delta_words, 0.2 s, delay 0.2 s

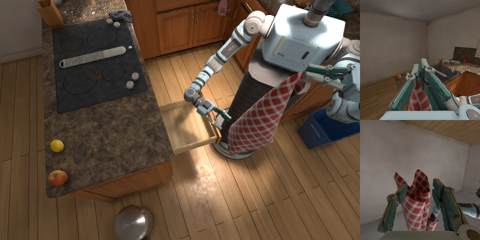R 221 916 435, 73 8 -68, 68 0 73, 60. L 343 411 336, -96 0 27, 27 0 96, 2. Camera 1970, 0 90 44, 100 0 0

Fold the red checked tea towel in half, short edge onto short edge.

R right 1 away 1 ccw 1 L right 1 up 1 away 3 cw 1 close 2
